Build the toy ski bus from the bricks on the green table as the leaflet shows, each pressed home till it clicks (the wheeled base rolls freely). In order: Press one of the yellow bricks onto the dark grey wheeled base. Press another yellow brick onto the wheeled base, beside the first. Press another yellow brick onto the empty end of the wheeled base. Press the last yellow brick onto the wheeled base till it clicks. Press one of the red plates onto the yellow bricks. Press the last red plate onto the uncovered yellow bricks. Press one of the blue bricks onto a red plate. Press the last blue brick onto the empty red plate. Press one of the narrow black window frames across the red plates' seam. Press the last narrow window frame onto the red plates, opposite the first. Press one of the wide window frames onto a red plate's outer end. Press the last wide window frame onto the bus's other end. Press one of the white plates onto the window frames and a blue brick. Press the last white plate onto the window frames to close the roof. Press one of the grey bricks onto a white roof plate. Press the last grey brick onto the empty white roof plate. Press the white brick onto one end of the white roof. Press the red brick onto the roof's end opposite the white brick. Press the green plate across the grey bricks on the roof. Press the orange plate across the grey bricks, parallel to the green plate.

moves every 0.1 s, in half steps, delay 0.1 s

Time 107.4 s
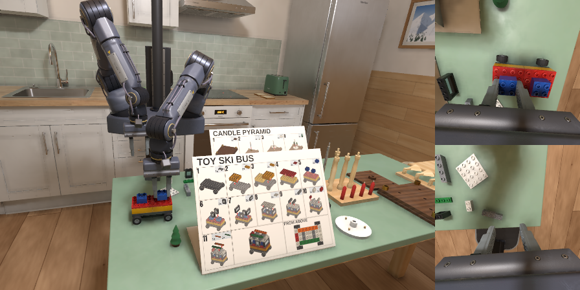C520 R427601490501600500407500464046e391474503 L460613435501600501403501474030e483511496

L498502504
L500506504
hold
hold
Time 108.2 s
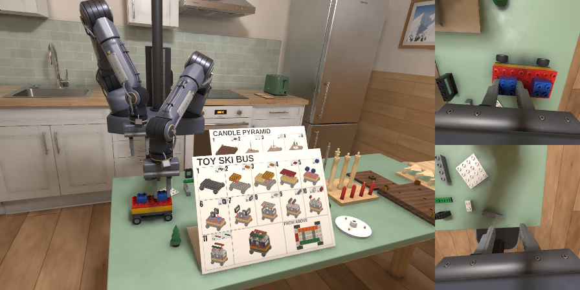C520 R427601490501600500407500464046e391474503 L460615435500600501403501474030e483513496

L502516504
L502520504
R500498502 L502518504
L504520504
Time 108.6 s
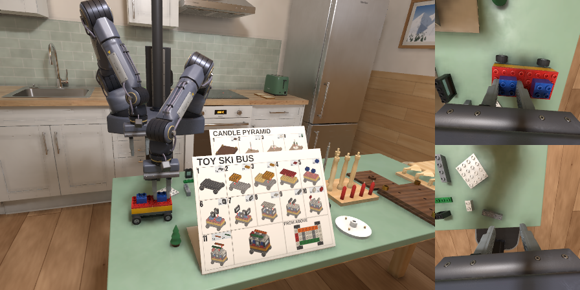C520 R427601491501600500407500464046e391474502 L460615435500600500403500474030e483513496

L504518504
L504512504
L504504504
hold
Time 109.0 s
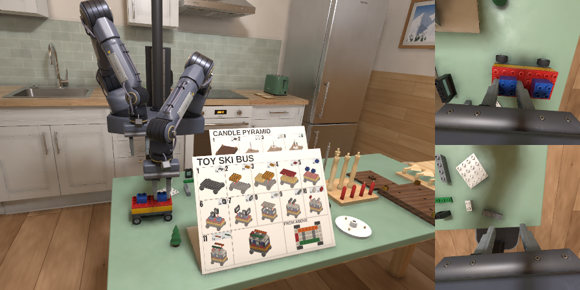C520 R427601490501600500407500464046e391474502 L460615435500600500403500474030e483513496

L502502504
hold
hold
hold
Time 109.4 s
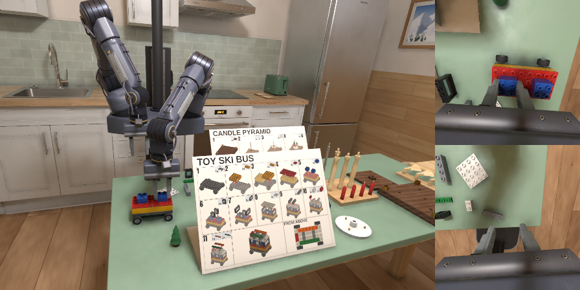C520 R427601490501600500407500464046e391474503 L460615435500600500403500474030e483512496

L500502502500500500515
hold
hold
hold
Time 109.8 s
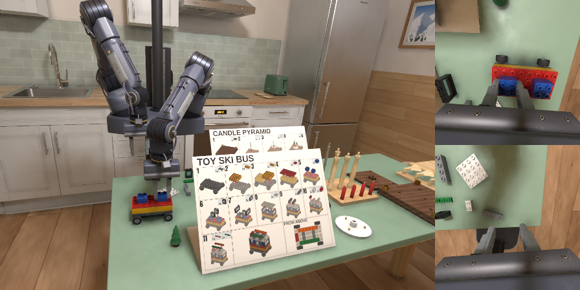C520 R427601490501600500407500464046e391474503 L460615435500600500403500474034e483512496

hold
hold
R506500504500500500504 L500492504
R524502509 L500470504
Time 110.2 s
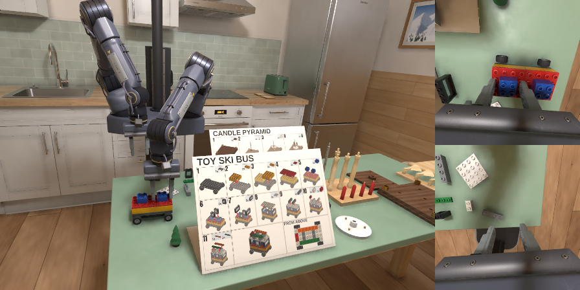C520 R428601490501600500407501464046e391474503 L460616435500600501403500474045e484512496

R552502519 L502442504500500500504
R583504528 L506408506500502500500e517446520
R605504535 L514386512e525432527
R615508537 L527378521e529424537
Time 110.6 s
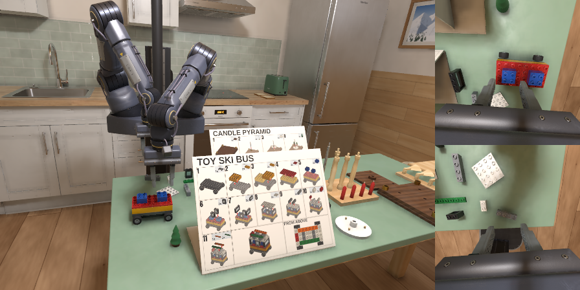C520 R441602495500600500407500464050e399475503 L461601436500600500403500475045e485505498

R621512537 L537376533e535420547
R619520535 L551388547500502500500
R611530533500500500500 L566406558
R587544528 L580424568502502500500
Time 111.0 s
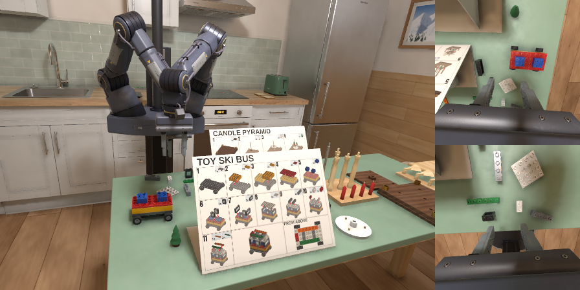C520 R469607503500600500407500464050e423485507 L472574446500600500403500476049e496482513

R555552521 L588440572
R524548511 L594450578
R506534506 L598462584
R498516502 L600472585502502498500
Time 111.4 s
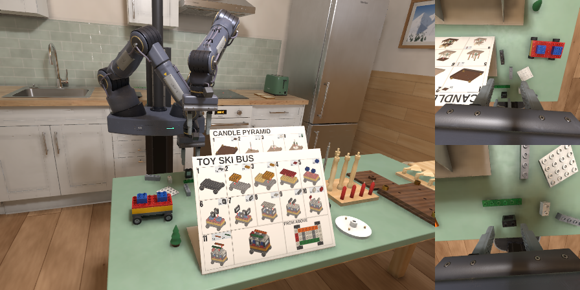C520 R477617506500600500407500464050e432493508 L493563462500600500403500477049e508470531

L598480584
L600490583
L600496587500500500500
L596500588500502500500
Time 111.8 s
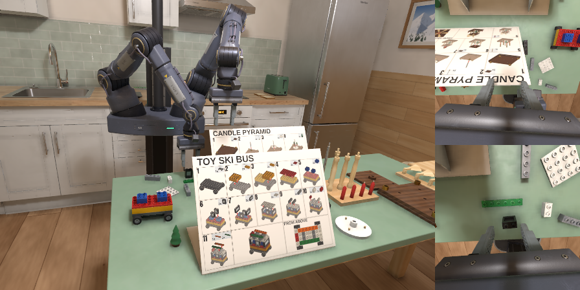C520 R477617506500600500407500464050e433494508 L515561480500600500403500478049e515464549

L590502584
L594502584
L594498582
L598498584502502500500
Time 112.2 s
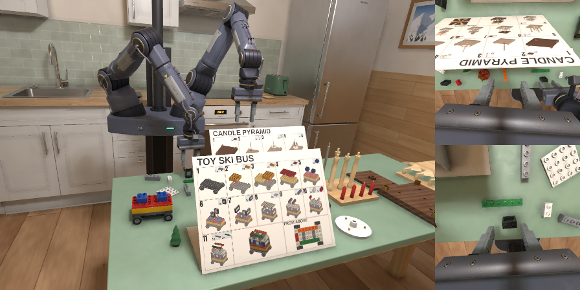C520 R477617506500600500407500464050e432494508 L535561498500600500402500479049e517461563

L600498583
L602502585
L602506585500502498500
L596514586
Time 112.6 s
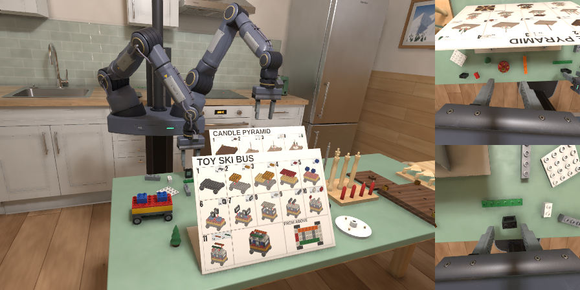C520 R477617506500600500407500464050e432494508 L557562516500600501402500480049e518460569

L594522586
L592530580
L598540580
L594556576500502500500
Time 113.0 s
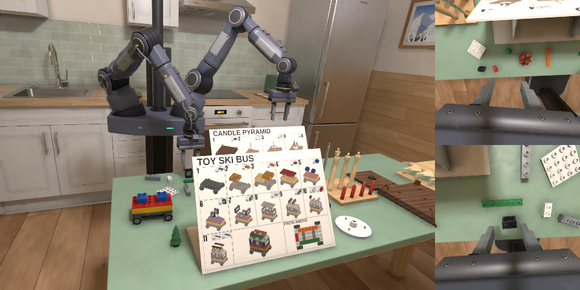C520 R477617506500600500407500464050e432494508 L578569534500600501402500481049e524464568

L586572572e568550494
L574590562500502498500
L559604551
L541614533
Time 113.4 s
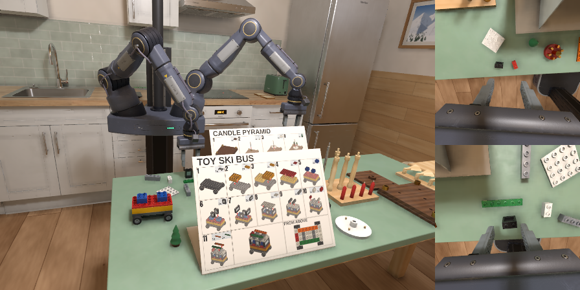C520 R477617506500600500407500464050e432494508 L595588547500600501402500482049e539477567

L529618525500502498500
L514608514
L504594506
L498570502
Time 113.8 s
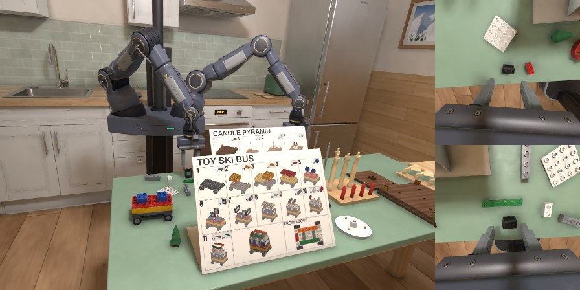C520 R477617506500600500407500464050e432494508 L600611551500600501401500483049e551492565

L498544502
L496518502
L496504502
hold
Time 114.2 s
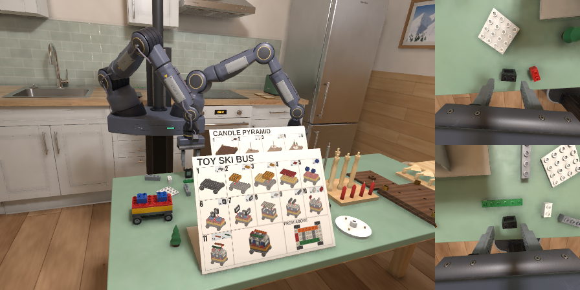C520 R477617506500600500407500464050e432494508 L599618551501600501402501483049e553496564

hold
hold
hold
R496498500 L498498498
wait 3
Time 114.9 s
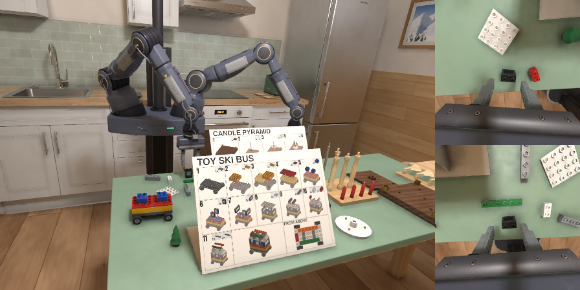C520 R477617506500600500407500464050e432494508 L599618551501600501402501483049e553496564

R494510500 L496508496
R492524500e506518492 L496522492498498500500
R492536500e510528490 L498532492
R496540502 L500534498
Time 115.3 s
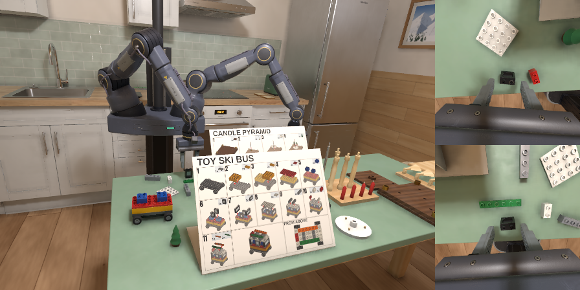C520 R476621505500600500407500464050e433497507 L599621550500600500402500482049e554500563

R498530502 L500526500
R498516502 L498516500
R498506502 L498506500
hold
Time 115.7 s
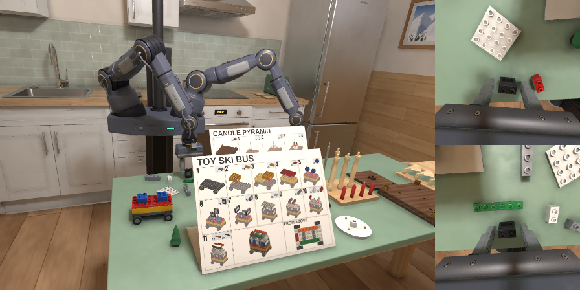C520 R476627506500600500407500464050e435500506 L599627549500600500402500482049e556503563

hold
R498498502500500500460 L498498502500500500460
R498498500500500500460 L498498502500500500460
R498498500500500500460 L498498502500500500460
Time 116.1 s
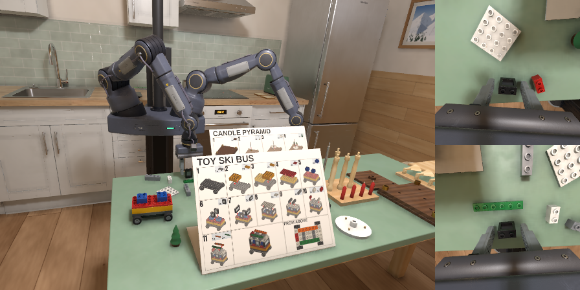C520 R476627506500600500407500464041e435500506 L599627549500600500402500482047e556503563

R498498502500500500460 L498498502500500500460
L498498500500500500468
hold
R498498500 L498496500
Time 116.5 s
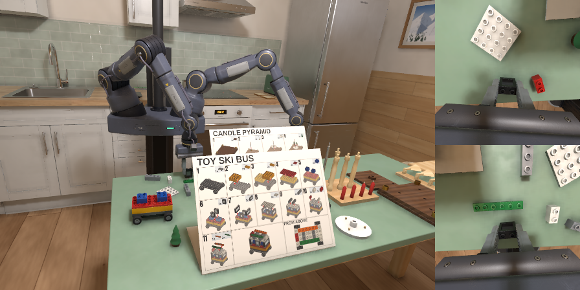C520 R476627506500600500407500464031e435500506 L599627549500600500402500482031e556504563

R498490500 L498488500
R498478500 L498478500
R498462502 L498462500
R498452502 L498450502
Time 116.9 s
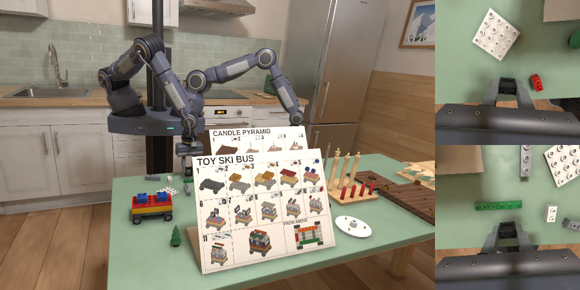C520 R475624505500600500407500464031e434499506 L599624549500600500402500482031e555502563

R496454502 L496452502
R496464500 L498462500
R498480500 L498478500
hold
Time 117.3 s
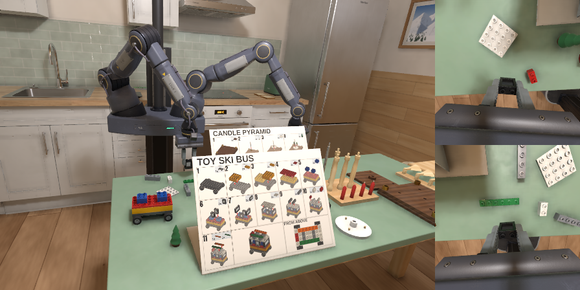C520 R475615505500600500407500464031e431492507 L599615549500600500402500482031e552495564

hold
hold
R494478500 L498470500
R486456496 L496440498500498500500
R464436483500498500500 L490406500500496500500
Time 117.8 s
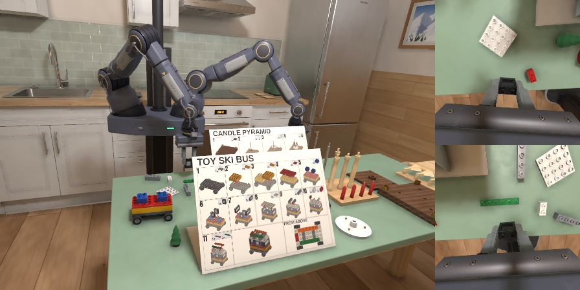C520 R475612505500600500407500464031e427488508 L600611549500600500402500482031e550490564

R441432467 L484388500500494500500
R419436456500498500500 L478372497500492500500
R405450452e406460482 L470372491500492502500
R403462450500498500500e406470482 L454378485500492502500
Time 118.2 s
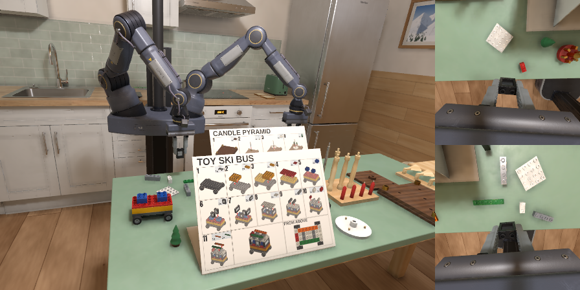C520 R461599498500600500407500462031e409478505 L596586548501600500403501477031e537475568

R403468450e412476488 L435388480500492502500
R397476451500498500500e414478492 L419396476500494500500
R395486455e418484494 L407410472500494500500
R393490453500498500500e420490498 L397426469500492502500
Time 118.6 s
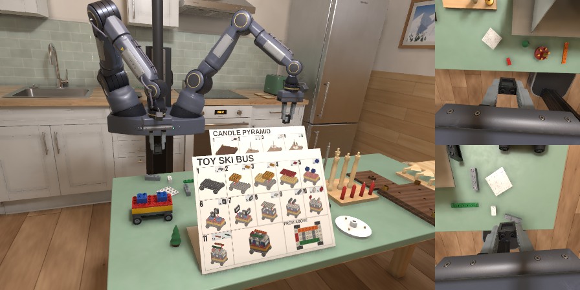C520 R440593486501600500408501461031e390473503 L581563543501600500404501472031e519461574

R397492451e422496500 L389442465500492502500
R405494450e430500500 L383452457500494502500
R419496456498498502500e444502499 L379460453500494500500
R439498466 L373474453500492500500
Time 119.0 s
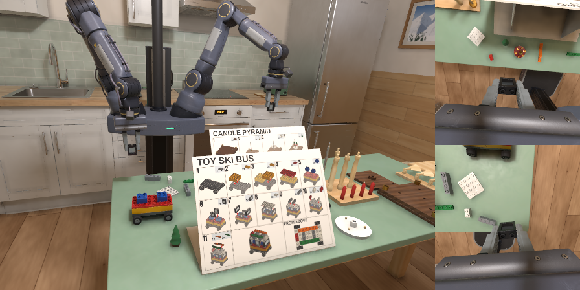C520 R419591476501600500408501460031e374473503 L558551534500600500406500467031e506455583

R459500477 L373486455500492502500
R480500491 L383494461500494502500
L397498467498496502500
L421500474498496502500
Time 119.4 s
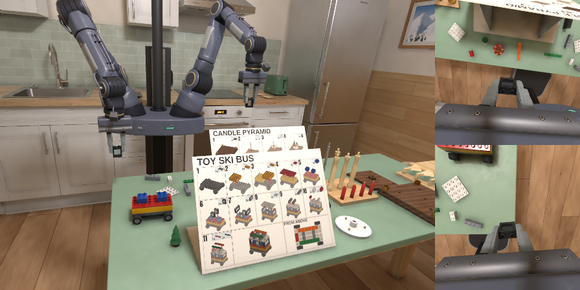C520 R412591471500600500409500459031e371473503 L532548525501600500408501462031e502454589

L450502483
L474502493
hold
hold
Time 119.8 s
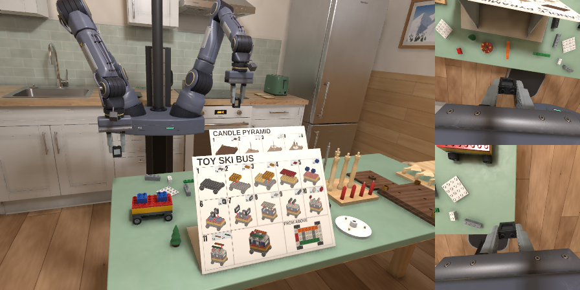C520 R412591471500600500409500459031e371473503 L523548522500600500408500460031e502455589

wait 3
L500500502
hold
L500500502
hold
hold
B500501499
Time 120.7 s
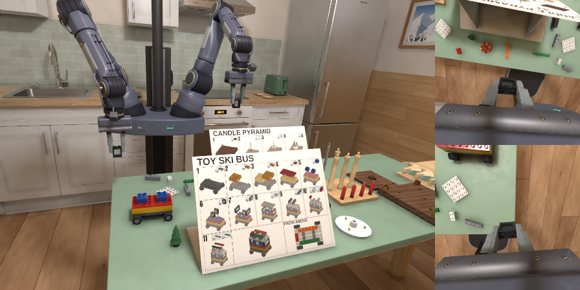C520 R412591471500600500409500459031e371473503 L523549522500600500408500460031e502455589

B504508492
B512521480
B519534468
B523542461
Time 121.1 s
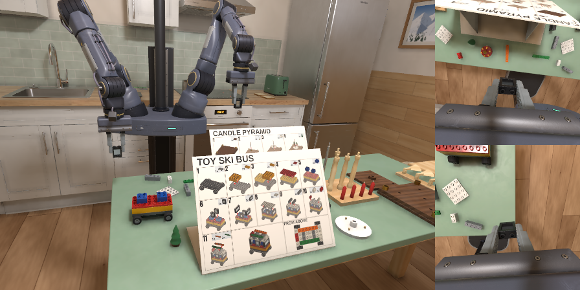C520 R414591470501600499406500465031e376473503 L528548513500600499406500466031e511455581

B523541462
B520536466
B512523478
hold
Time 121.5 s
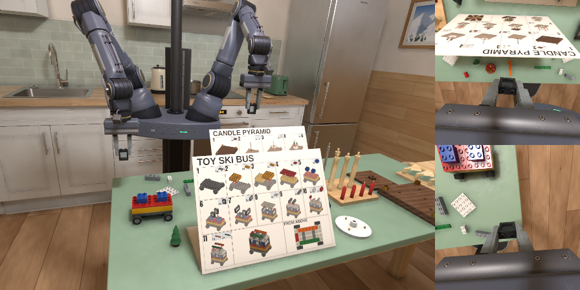C520 R420592465500600500404500474031e384473503 L538549497499600500403500475031e527455568

hold
hold
hold
hold
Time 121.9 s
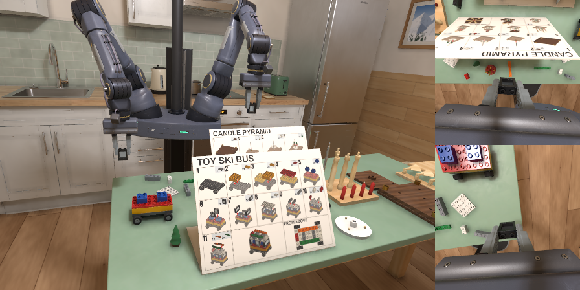C520 R419591465500600499403500474031e384473503 L537549498500600500403500475031e527455567

hold
hold
hold
hold
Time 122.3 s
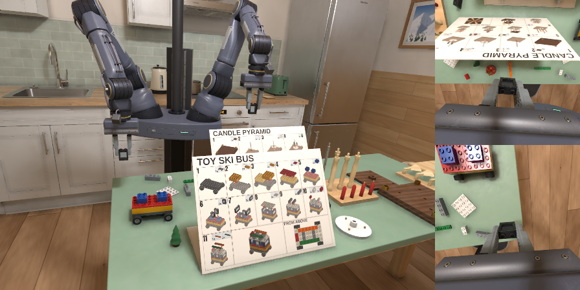C520 R419591465500600499403500474031e384473503 L537549498500600500403500475031e527455567

R516498486
R533498465
R553498445
R568500428
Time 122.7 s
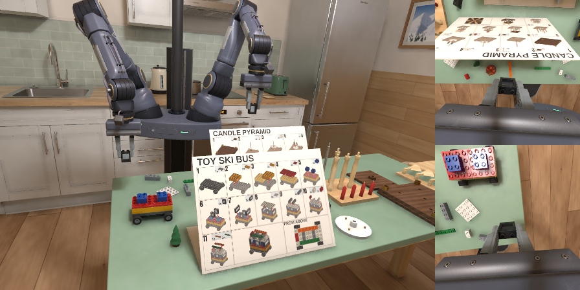C520 R424591460500600500403500474031e386475500 L537549498500600500403500475031e527455567

R578504416
R580510410
R578514410500500500500
R574518412
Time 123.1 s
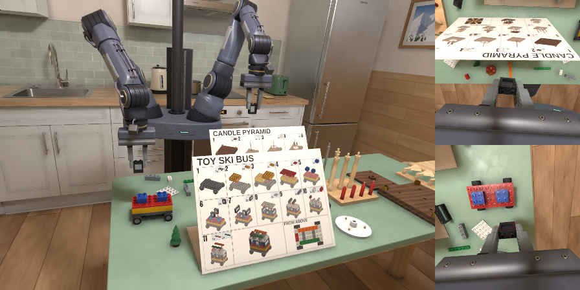C520 R443593439500600501403500474031e401489486 L537549498500600500403500475031e527455567

R560530428
R545542449
R523544471
R506536490
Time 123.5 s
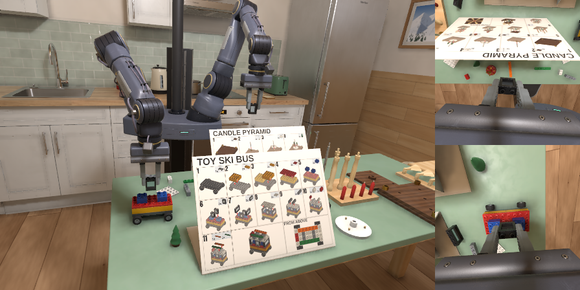C520 R454601427500600501403500474031e412503480 L537549498500600500403500475031e527455568

R498520498
R498506500
hold
hold
R498504506
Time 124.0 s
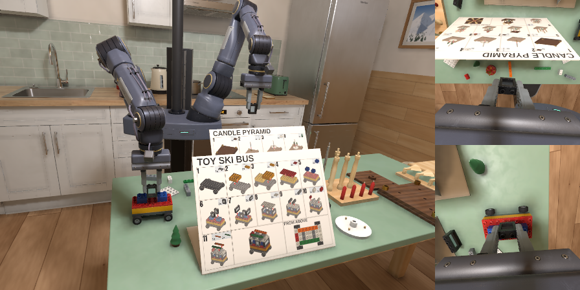C520 R454604427500600500403500474031e412505479 L537549498500600500403500475031e527455568

R500512510
R500518508
R498520506
R496518504
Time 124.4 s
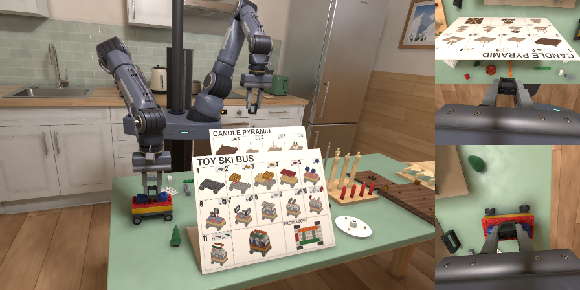C520 R454607428500600500404500474031e413506479 L537549498500600500403500475031e527455568

R496514506
R498510504
R500506502
R500506500
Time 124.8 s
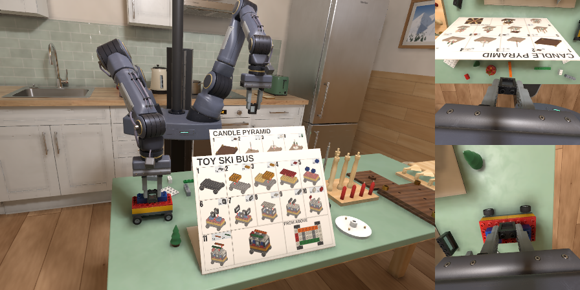C520 R454611428500600500403500474031e413508478 L537549498500600500403500475031e527455568

R500506500
R498504502
hold
hold
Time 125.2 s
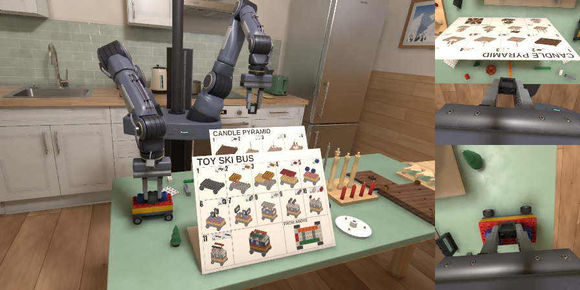C520 R454611428500600500403500474031e413508478 L537549498500600500403500475031e527455567

R498502502502500502500
hold
R500498502500500500500
R498494502
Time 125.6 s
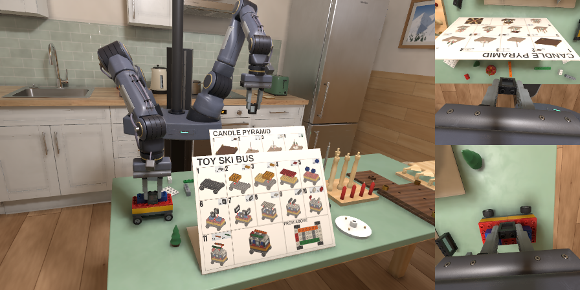C520 R454611428499600501403500474031e413508478 L537549498500600500403500475031e527455567

hold
hold
R500502502
R500506502
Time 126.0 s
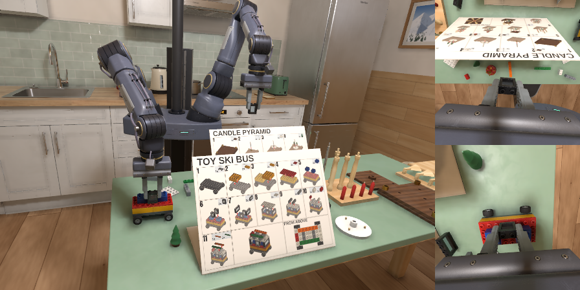C520 R454611428499600501403500474031e413508478 L537549498500600500403500475031e527455568

hold
hold
R498498502
R496494502
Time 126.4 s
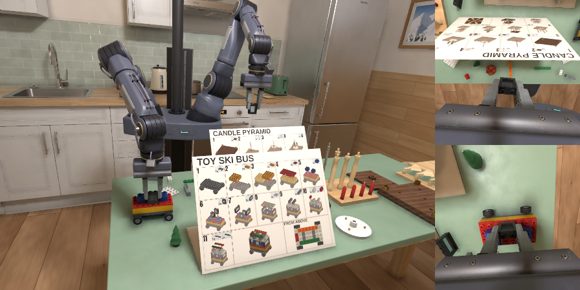C520 R454611428499600501403500474031e413508478 L537549498500600500403500475031e527455567

R498494502500498500500
R498496502
R498502502
R500506502
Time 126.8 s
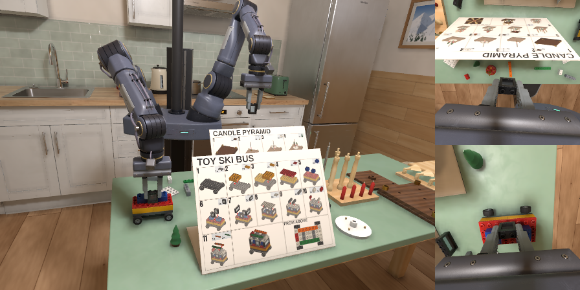C520 R454611428499600501404500473031e413508478 L537549498500600500403500475031e527455568

R500506502
hold
hold
R498500502
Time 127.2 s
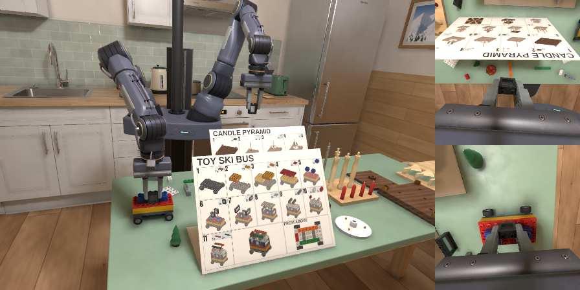C520 R454611428500600501404500473031e413508478 L537549498500600500403500475031e527455567

R498496502
R500496500
R500498500
R500502502
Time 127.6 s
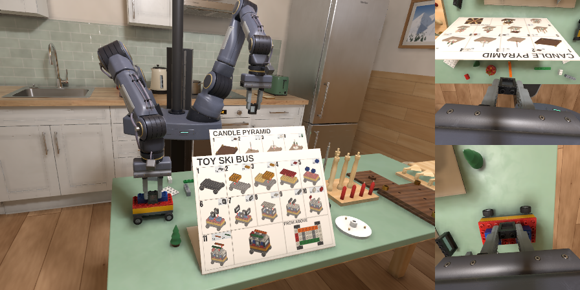C520 R454611428499600501404500473031e414508478 L537549498500600500403500475031e527455568

R498504502
hold
hold
hold
